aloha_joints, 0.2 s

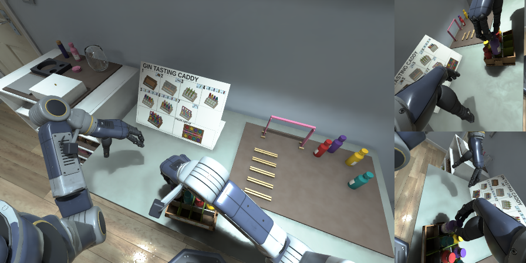R joints -12 20 -45 113 5 -89 16, 331 107 177, 2 2 -100, 69 73 3, 15, tips 15 31 125, 24 61 125, 6 63 125, -10 43 56, -22 42 51. L joints 43 29 -13 97 50 -115 -65, 428 300 183, 0 0 -100, -50 87 0, 96, tips 15 12 123, 21 -106 124, 4 -106 125, -13 -107 122, -28 -104 102. Torso joints 635. Base. Camera 109 11 711, 63 8 -78, 12 -99 0
[0.752, 0.507, -0.234, 1.686, 0.865, -2.014, -1.139, 1.00, 0.015, 0.012, 0.123, 0.021, -0.106, 0.124, 0.004, -0.106, 0.125, -0.013, -0.107, 0.122, -0.028, -0.104, 0.102, -0.218, 0.351, -0.789, 1.973, 0.092, -1.559, 0.275, 0.16, 0.015, 0.031, 0.125, 0.024, 0.061, 0.125, 0.006, 0.063, 0.125, -0.010, 0.043, 0.056, -0.022, 0.042, 0.051, 0.635, 0.000, 0.000, 0.000]

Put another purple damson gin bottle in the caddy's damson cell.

[0.752, 0.507, -0.234, 1.686, 0.865, -2.014, -1.139, 1.00, 0.015, 0.012, 0.123, 0.021, -0.106, 0.124, 0.004, -0.106, 0.125, -0.013, -0.107, 0.122, -0.028, -0.104, 0.102, -0.224, 0.353, -0.796, 1.972, 0.077, -1.563, 0.280, 0.00, 0.015, 0.041, 0.122, 0.023, 0.057, 0.124, 0.005, 0.057, 0.123, -0.011, 0.043, 0.055, -0.022, 0.042, 0.051, 0.635, 0.000, 0.000, 0.000]
